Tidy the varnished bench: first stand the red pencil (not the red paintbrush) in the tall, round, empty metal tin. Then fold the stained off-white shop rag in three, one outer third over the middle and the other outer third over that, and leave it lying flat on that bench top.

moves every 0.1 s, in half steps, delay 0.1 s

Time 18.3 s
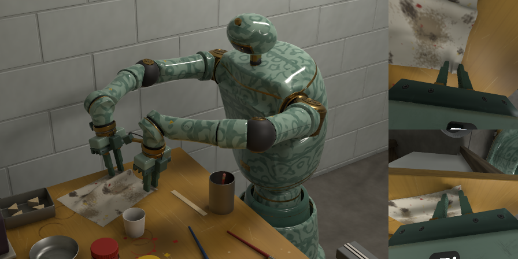C529 R440749630520596483565500576021e459699706 L467750611491599508565500576021e541691585

R502506499500500500495
L503504501500500500495
R500506500502500499495
L500506500502500499497
R500504500500500500497
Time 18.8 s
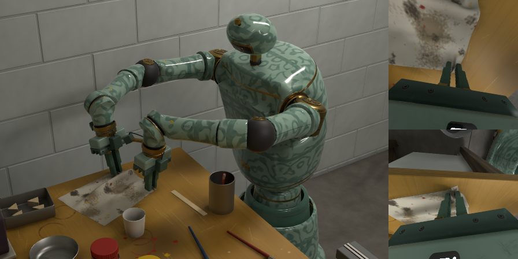C529 R440749630520597483565500576012e459698706 L467750611490599508565501576008e542691585

L500506500499500498497
R500506500500500500497
hold
R500506500500500500497
L500506500500500500497
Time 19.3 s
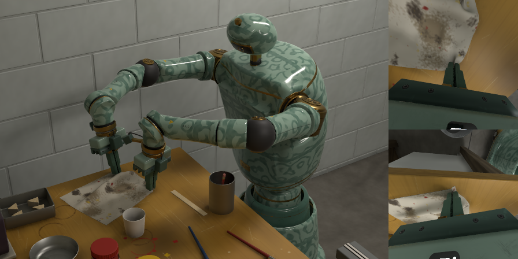C529 R440749630519597483565500576002e459698706 L467750611491599508565500576003e541691585

hold
R500506500502500499505
L502506499502500499505
hold
hold
